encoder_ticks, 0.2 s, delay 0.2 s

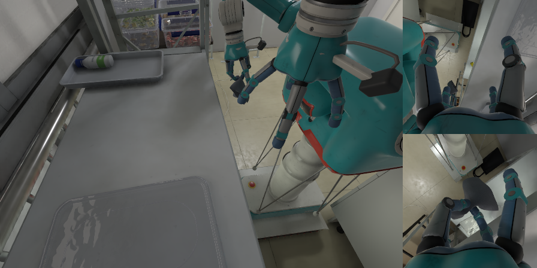R joints 102 76 -79 130 123 -72 60, 318 -176 926, -18 28 -94, 97 21 -12, 1, tips 0 -7 120, 76 0 122, 0 7 120, -76 0 122. L joints 153 67 -112 104 -39 91 115, 361 197 1115, 0 -1 -100, 50 86 -1, 126, tips 0 73 123, 73 0 123, 0 -73 123, -73 0 123. Torso joints 311. Camera 523 410 1328, -6 -64 -77, -99 12 -2
3203,2914,1154,3527,3452,1231,2735,1,0,-7,120,76,0,122,0,7,120,-76,0,122,3793,2811,772,3234,1606,3081,3360,126,0,73,123,73,0,123,0,-73,123,-73,0,123,311

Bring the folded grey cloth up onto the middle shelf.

3365,2677,1140,3395,3418,1148,2984,0,0,2,114,75,0,122,0,-8,110,-75,0,122,3793,2811,773,3234,1607,3081,3360,126,0,73,123,73,0,123,0,-73,123,-73,0,123,311
